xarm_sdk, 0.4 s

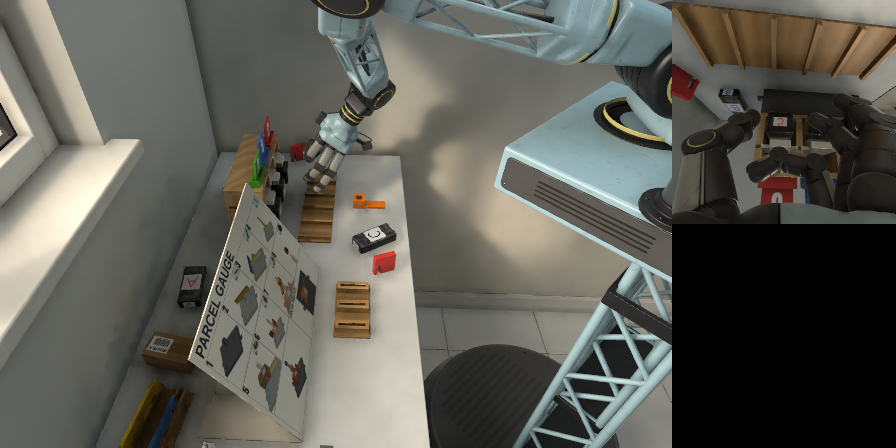R 718 194 131, 38 43 -82, -75 67 0, 65, tips 0 -44 176, 30 72 179, 0 44 178, -30 -25 119. Base. Camera -110 814 840, 57 -48 -67, -65 -76 0
arm.set_servo_cartesian([718.4, 193.9, 130.7, -179.8, 35.2, -131.6])
arm.set_gripper_position(364)
arm.move_thumb(0.0, -44.4, 176.0)
arm.move_index(30.3, 71.7, 178.5)
arm.move_middle(0.0, 44.2, 178.0)
arm.move_ring(-30.3, -25.4, 118.6)
base.move(0.0, 0.0, 0.0)

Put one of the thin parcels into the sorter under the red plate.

arm.set_servo_cartesian([685.3, 189.5, 125.7, -180.0, 31.2, -127.2])
arm.set_gripper_position(369)
arm.move_thumb(0.0, -44.8, 176.0)
arm.move_index(30.3, 66.7, 178.6)
arm.move_middle(0.0, 44.6, 178.1)
arm.move_ring(-30.3, -25.5, 118.9)
base.move(0.1, 0.0, 0.0)
